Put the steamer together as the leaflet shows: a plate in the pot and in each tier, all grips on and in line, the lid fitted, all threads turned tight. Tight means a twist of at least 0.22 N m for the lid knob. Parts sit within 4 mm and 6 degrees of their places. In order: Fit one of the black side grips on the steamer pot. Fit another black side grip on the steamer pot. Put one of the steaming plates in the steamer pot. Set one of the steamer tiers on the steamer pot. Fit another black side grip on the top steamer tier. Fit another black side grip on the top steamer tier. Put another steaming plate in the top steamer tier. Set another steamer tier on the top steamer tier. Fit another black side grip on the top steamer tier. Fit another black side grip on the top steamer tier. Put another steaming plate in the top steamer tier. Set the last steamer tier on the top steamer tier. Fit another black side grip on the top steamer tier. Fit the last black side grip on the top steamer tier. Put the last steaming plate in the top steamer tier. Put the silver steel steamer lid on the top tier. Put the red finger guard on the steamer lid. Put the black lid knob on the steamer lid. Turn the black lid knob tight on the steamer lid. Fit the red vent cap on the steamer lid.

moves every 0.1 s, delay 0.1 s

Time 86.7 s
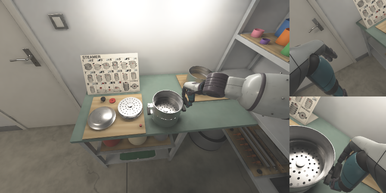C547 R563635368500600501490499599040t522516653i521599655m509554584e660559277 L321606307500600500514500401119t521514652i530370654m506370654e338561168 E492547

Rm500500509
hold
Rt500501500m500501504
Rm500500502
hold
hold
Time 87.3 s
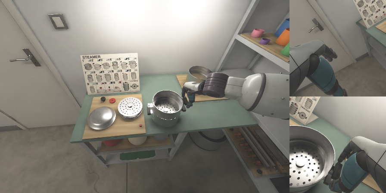C547 R563635368500600501490499599040t521516653i521600655m509554593e660559277 L321606307500600500514500401119t521514652i530370654m506370654e338561168 E492547

R500487500
R502473501t500499500i500501500
R510464507500502500500
R521467514499503500500
R533479523499505500500e505488492
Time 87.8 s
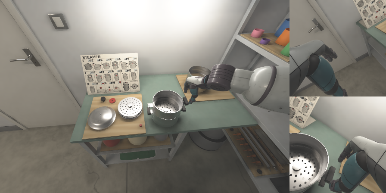C547 R567622371500600501492499600041t521516653i521600655m509554593e662555275 L321606307500600500514500401119t521514652i530370654m506370654e338561168 E492547

R542492529500506500500e505491491
R546501532500506500500e504494493
R546505532500506500500e503496495
R546505532500507500500
R546504532501507500500
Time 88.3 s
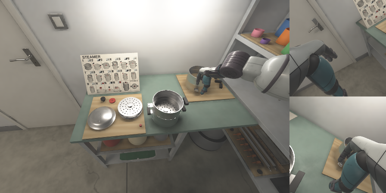C547 R592622388499600500504500600041t521516653i521600655m509554593e664551272 L321606306500600500514500401119t521514652i530370654m506370654e338561168 E492547

R546506531501506499500
R547505531501506499500
R547505531500506500500
R546505531500507500500
R545506532501507499500
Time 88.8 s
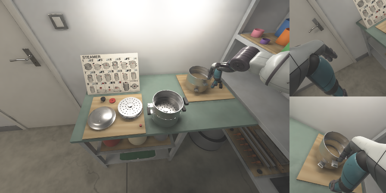C547 R614624402499600499514501599041t521516653i521600655m509554593e662553274 L321606306500600500514500401119t521514652i530370654m506370654e338561168 E492547

R545506532501506499500e494502512
R546506531501506499500e493501514
R546504532501506499500
R545506532501507500500
R546506532501507500500
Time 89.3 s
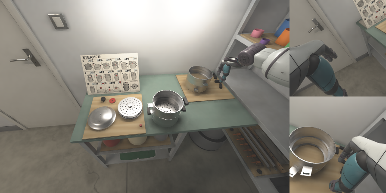C547 R637627418499600500525500597041t521516653i521600655m509554593e658555282 L321606307500600500514500401119t521514652i530370654m506370654e338561168 E492547

R546508531501506499500
R544510531501506499500
R541519529501507499500e481509528
R536529525500507499500
R526540519501505499500
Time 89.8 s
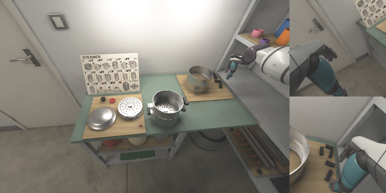C547 R660635433499600499536501593041t521516653i521600655m509554593e649560295 L321606306500600500514500401119t521514652i530370654m506370654e338561168 E492547

R516547512501504499500
R508543506
R502531502
R499516500
R499507499
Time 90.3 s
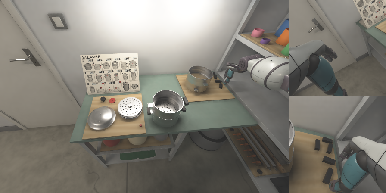C547 R664652436499600500539501592041t521516653i521600655m509554593e642568301 L321606306500600500514500401119t521514652i530370654m506370654e338561168 E492547

hold
R499500501500500499500
R499501501
hold
hold
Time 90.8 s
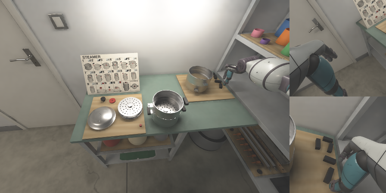C547 R664653436500600500539500592041t521516653i521600655m509554593e642569301 L321606306500600500514500401119t521514652i530370654m506370654e338561168 E492547

hold
R498506498
R495513497
R494518497
R496517499
R499516499
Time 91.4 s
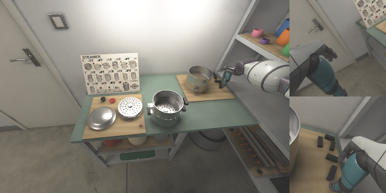C547 R662658435500600500539500592041t521516653i521600655m509554593e641571301 L321606306500600500514500401119t521514652i530370654m506370654e338561168 E492547

R500513500
R500508500
R500503500
hold
hold
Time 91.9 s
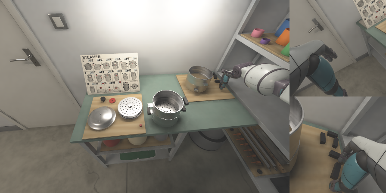C547 R662662435500600500539500592041t521516653i521600655m509554593e640573302 L321606306500600500514500401119t521514652i530370654m506370654e338561168 E492547

R500505500e498499502
R500508500t500502500i500499500
R500507500t500505500i500495500
hold
Rt500504500i500495500
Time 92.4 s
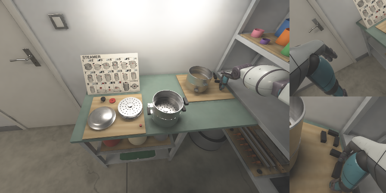C547 R662665435500600500539500592036t521519653i521597655m509554593e639573303 L321606306500600500514500401119t521514652i530370654m506370654e338561168 E492547

Rt500504500i501494500
R500500500i501494500
Rt500504500i501494500
Ri500495499
Rt501512498i501487498m500500497
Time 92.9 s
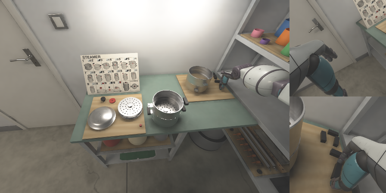C547 R662665435500600500539500592030t521522654i522591655m509554593e639573303 L321606307500600500514500401119t521514652i530370654m506370654e338561168 E492547

Rt502521496i503479495m500499496
Rt502524495i503477495m500500496
Rt502525495i504475494m500500496
Rm500500496
Rm500500496
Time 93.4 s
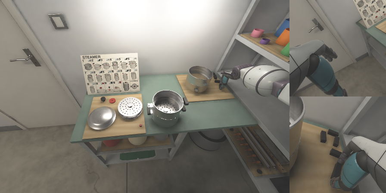C547 R662665435500600500539500592028t521524653i522590655m509554586e639573303 L321606307500600500514500401119t521514652i530370654m506370654e338561168 E492547

Ri503476494m500500496
R500498500
R500486500m500500496
R500472500
R500456500
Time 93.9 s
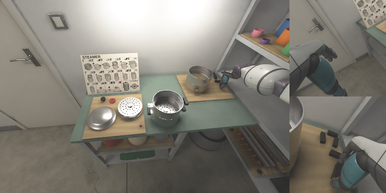C547 R662657435500600500539500592028t521523653i522590655m509554580e641571301 L321606307500600500514500401119t521514652i530370654m506370654e338561168 E492547

R499448499m500502498
R495443498500498501500e516474489
R489445495500496501500
R478452490499496500500
R466462484499495500500
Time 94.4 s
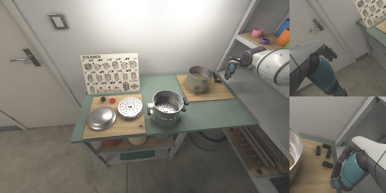C547 R658633433500600501536499593029t521523653i522590655m509556578e650560295 L321606307500600500514500401119t521514652i530370654m506370654e338561168 E492547

R456474480499495500500
R451485476499495501500
R448493476499495501500e511491484
R447496475499495501500
R447496476499495501500
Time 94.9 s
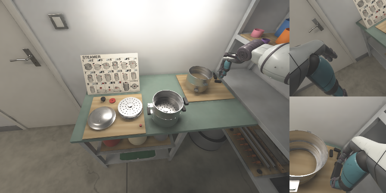C547 R633624421501600501528499596029t521523653i522590655m509556578e656555286 L321606306500600500514500401119t521514652i530370654m506370654e338561168 E492547

R447497475499495501500
R447497475499495501500
R447497475499495501500
R447497475499495501500e500498500
R447497476499495500500e499498502
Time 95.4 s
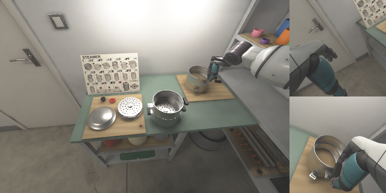C547 R607622409500600501520499598029t521523653i522590655m509556578e658555283 L321606307500600500514500401119t521514652i530370654m506370654e338561168 E492547

R447496476499495500500e497500505
R447497476499495501500e496502507
R447496475499495501500
R448496475499495500500
R448496475500495500500
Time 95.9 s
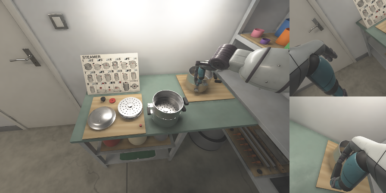C547 R580620396500600500511500599029t521523653i522590655m509556578e656555286 L321606306500600500514500401119t521514652i530370654m506370654e338561168 E492547

R448496476500495500500
R447496476499495501500e488504518
R448496476499496500500e486503520
R448497475499496500500e485504521
R448496475499495500500
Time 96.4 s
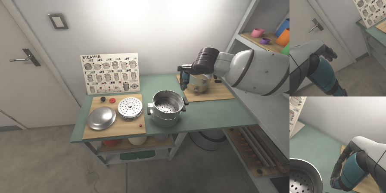C547 R553618384500600501503499600029t521523653i522590655m509556578e650558295 L321606307500600500514500401119t521514652i530370654m506370654e338561168 E492547

R449497475499495500500
R448496476500495500500
R448497476500495500500e475507527
R448498476499495500500e472506529
R449502476499495500500e470509528
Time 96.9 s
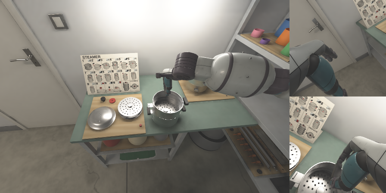C547 R526616372500600501495499600029t521523653i522590655m509556578e638562308 L321606307500600500514500401119t521514652i530370654m506370654e338561168 E492547

R453509478499496500500e470513525
R466516484500497500500e477513517
R481520491500498500500
R493515496
hold
